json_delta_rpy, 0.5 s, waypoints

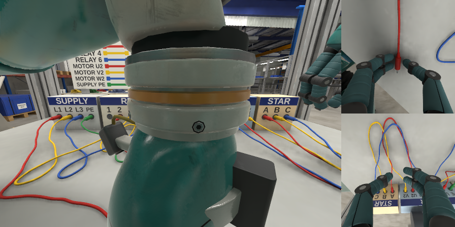R 441 -311 148, 23 0 -97, 1 100 0, 22, tips 0 -20 146, 12 19 147, -12 19 147. L 264 -8 17, -1 0 -100, 81 -58 0, 19, tips 0 19 145, 12 -18 147, -12 -17 147. Base. Head 0 15. Camera 199 0 184, 97 0 -26, 0 -100 0

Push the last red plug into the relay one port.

{"right": {"position": {"x": 0.1, "y": 0.0, "z": -0.2}, "grip": 0.18, "thumb": {"thumb_x": 0.0, "thumb_y": -0.7, "thumb_z": -0.4}, "index": {"index_x": 0.0, "index_y": -0.5, "index_z": 0.0}, "middle": {"middle_x": 0.0, "middle_y": 0.1, "middle_z": 0.0}}, "left": {"position": {"x": 0.0, "y": -0.1, "z": -0.7}, "grip": 0.00, "thumb": {"thumb_x": 0.0, "thumb_y": -6.8, "thumb_z": 0.0}, "index": {"index_x": 0.0, "index_y": 7.0, "index_z": -0.5}, "middle": {"middle_x": 0.0, "middle_y": 7.0, "middle_z": -0.4}}}
